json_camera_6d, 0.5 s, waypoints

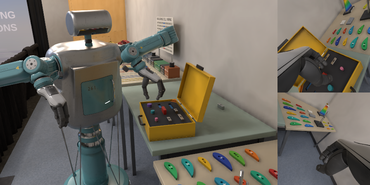R -280 108 845, 5 94 33, 67 21 -71, 16, tips 15 31 125, 22 62 126, 4 62 125. L 65 19 1081, 4 96 28, -98 -3 21, 32, tips 15 -23 124, 21 -70 126, 4 -70 125. Base. Camera 1347, -5 -94 -33
{"right": {"position": [-0.280, 0.108, 0.845], "rotation": [0.738, -0.254, 0.625, 0.673, 0.211, -0.708], "gripper": 0.016, "thumb": [0.015, 0.031, 0.125], "index": [0.022, 0.062, 0.126], "middle": [0.004, 0.062, 0.125]}, "left": {"position": [0.065, 0.019, 1.081], "rotation": [-0.212, 0.281, -0.936, -0.977, -0.026, 0.214], "gripper": 0.032, "thumb": [0.015, -0.023, 0.124], "index": [0.021, -0.070, 0.126], "middle": [0.004, -0.070, 0.125]}, "base": [0.000, 0.000, 0.000]}

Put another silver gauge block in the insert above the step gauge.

{"right": {"position": [-0.280, 0.108, 0.845], "rotation": [0.738, -0.254, 0.626, 0.674, 0.212, -0.708], "gripper": 0.016, "thumb": [0.015, 0.032, 0.125], "index": [0.022, 0.062, 0.126], "middle": [0.004, 0.062, 0.125]}, "left": {"position": [0.102, -0.101, 1.198], "rotation": [-0.098, 0.301, -0.949, -0.995, -0.001, 0.102], "gripper": 0.032, "thumb": [0.015, -0.023, 0.124], "index": [0.021, -0.070, 0.126], "middle": [0.004, -0.070, 0.125]}, "base": [0.000, 0.000, 0.000]}
